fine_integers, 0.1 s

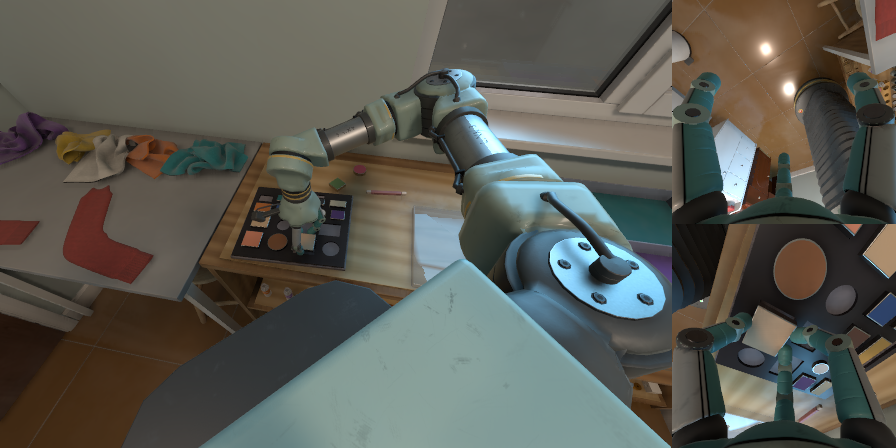R 432 -176 49, 0 0 -100, 75 -66 0, 37, tips 0 -48 147, 13 9 145, -13 9 146. L 426 511 342, -1 0 -100, 70 -71 0, 142, tips 0 82 147, 71 -41 147, -71 -41 147. Base. Head -34 54. Camera 86 -39 599, 48 -33 -81, -56 -83 0
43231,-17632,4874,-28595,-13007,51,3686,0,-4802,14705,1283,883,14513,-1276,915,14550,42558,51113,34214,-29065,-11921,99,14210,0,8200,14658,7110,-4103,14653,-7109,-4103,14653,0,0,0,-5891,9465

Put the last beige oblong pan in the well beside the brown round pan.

43204,-17665,4804,-28631,-12879,99,2200,0,-3526,14546,1299,178,14345,-1256,208,14382,42543,51129,34217,-29065,-11921,85,14210,0,8201,14656,7111,-4104,14652,-7110,-4104,14653,-14,-8,-1,-5893,9466
